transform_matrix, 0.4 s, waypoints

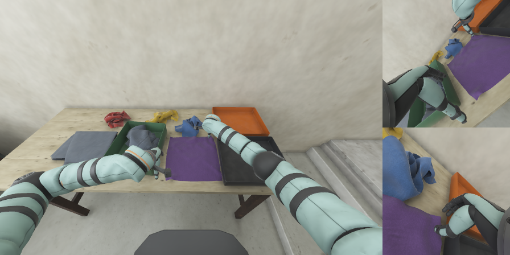R 653 -117 843, 0 0 -100, 94 -34 0, 33, tips 13 16 104, 18 63 105, 3 62 105. L 377 130 964, 0 0 -100, -100 -1 0, 81, tips 12 11 103, 18 -89 104, 3 -89 105. Base. Head 0 40. Camera 117 1 1428, 71 0 -70, 0 -100 0
right matrix: 0.342 0.940 -0.002 0.653 0.940 -0.342 -0.003 -0.117 -0.004 -0.001 -1.000 0.843; gripper: 0.033; thumb: 0.013 0.016 0.104; index: 0.018 0.063 0.105; middle: 0.003 0.062 0.105
left matrix: 0.008 -1.000 -0.005 0.377 -1.000 -0.008 0.002 0.130 -0.002 0.005 -1.000 0.964; gripper: 0.081; thumb: 0.012 0.011 0.103; index: 0.018 -0.089 0.104; middle: 0.003 -0.089 0.105
base: 0.000 0.000 0.000
head: 0.000 0.699

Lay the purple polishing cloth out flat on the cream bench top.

right matrix: 0.339 0.941 -0.001 0.652 0.941 -0.339 -0.005 -0.118 -0.005 0.001 -1.000 0.816; gripper: 0.034
left matrix: 0.008 -1.000 -0.005 0.377 -1.000 -0.008 0.002 0.129 -0.002 0.005 -1.000 0.964; thumb: 0.012 0.011 0.104; middle: 0.003 -0.089 0.106
